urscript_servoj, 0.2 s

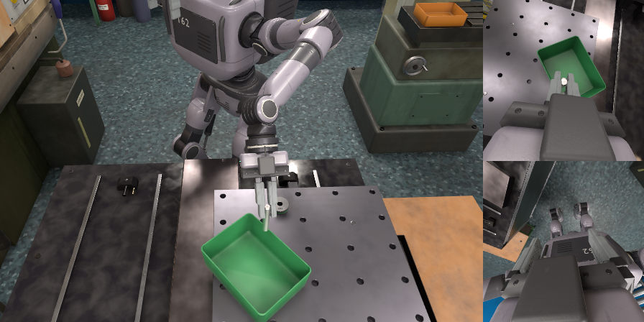R joints 125 -2 -66 79 -57 115 -84, 277 35 320, 0 0 -100, 0 -100 0, 94. L joints -31 125 11 75 -94 48 -118, 532 653 158, 46 53 -71, 75 -66 0, 13. Torso joints 331. Camera 899 914 769, -51 -47 -72, -68 73 1
servoj([2.1772, -0.0379, -1.1443, 1.3787, -0.9905, 2.0075, -1.4583]) # right
rq_move(0) # right
servoj([-0.5392, 2.1811, 0.1895, 1.3026, -1.6353, 0.8365, -2.0624]) # left
rq_move(221) # left
set_torso([0.331])

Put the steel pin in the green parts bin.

servoj([2.1774, -0.0378, -1.1437, 1.3794, -0.9890, 2.0076, -1.4569]) # right
servoj([-0.7707, 2.2288, 0.3404, 1.0335, -1.4602, 0.7635, -2.3065]) # left
rq_move(255) # left
